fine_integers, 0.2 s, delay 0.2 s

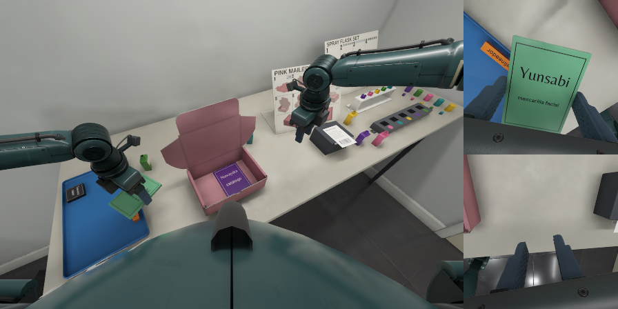R 521 -228 202, 9 -14 -99, 64 -75 16, 34. L 353 277 133, 0 0 -100, -48 -88 0, 84. Base. Head 0 50. Camera 106 0 598, 64 0 -77, 0 -100 0
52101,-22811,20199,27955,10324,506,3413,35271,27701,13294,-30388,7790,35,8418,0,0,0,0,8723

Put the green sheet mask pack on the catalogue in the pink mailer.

52098,-22824,20158,27958,10325,505,3413,34743,21632,12986,-31043,4811,-14,7439,10,-9,1,22,8715
